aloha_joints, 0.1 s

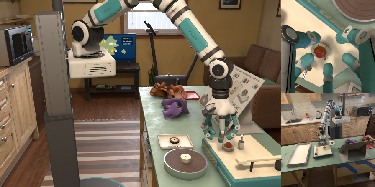R joints 49 52 84 -2 38 -112, 467 -495 123, 6 -7 -100, 43 90 -4, 50, tips 0 -33 146, 31 -10 146, 19 27 146, -20 27 147, -31 -10 146. Torso joints 788. Base. Camera -49 -1200 573, 27 90 -33, 96 -28 1
[0.851, 0.909, 1.471, -0.032, 0.664, -1.953, 0.32, 0.000, -0.033, 0.146, 0.031, -0.010, 0.146, 0.019, 0.027, 0.146, -0.020, 0.027, 0.147, -0.031, -0.010, 0.146, 0.788, 0.000, 0.000, 0.000]

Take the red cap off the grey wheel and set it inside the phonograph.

[0.825, 0.996, 1.295, -0.019, 0.825, -1.848, 0.32, 0.000, -0.033, 0.146, 0.032, -0.011, 0.146, 0.019, 0.027, 0.146, -0.021, 0.027, 0.146, -0.032, -0.011, 0.146, 0.788, 0.000, 0.000, 0.000]
